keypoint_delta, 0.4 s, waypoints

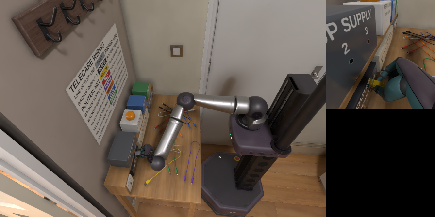R -202 1002 555, -60 79 11, 15 -3 99, 1, tips 14 36 124, 16 59 125, 7 45 63, -10 43 56, -22 42 51. Base. Camera 1845, -5 73 68, 100 6 0

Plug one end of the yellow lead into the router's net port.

R499501500499498494500498503t500497500i500502500m500500501r500500500l500500500 B500500500
